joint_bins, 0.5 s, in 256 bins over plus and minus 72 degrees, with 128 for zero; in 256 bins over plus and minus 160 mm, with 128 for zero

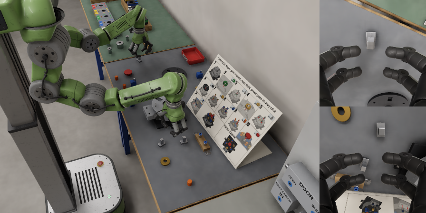R joints 19 -18 69 59 126 141 3, 462 -325 96, 0 0 -100, -23 97 0, 26, tips 18 -21 131, 18 21 131, -18 20 130, -18 -21 131. L joints 15 4 42 60 130 134 -45, 527 312 54, 0 0 -100, 94 33 0, 33, tips 19 25 131, 18 -25 131, -18 -25 131, -18 25 131. Torso joints 791. Base. Camera 134 -1057 1012, 25 67 -70, 94 -35 -1

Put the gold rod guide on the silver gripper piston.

150 121 120 131 143 106 114 53 128 128 128 128 128 128 128 128 128 128 128 128 128 128 128 128 128 128 128 68 128 128 128 128 128 128 128 128 128 128 128 128 128 128 128 128
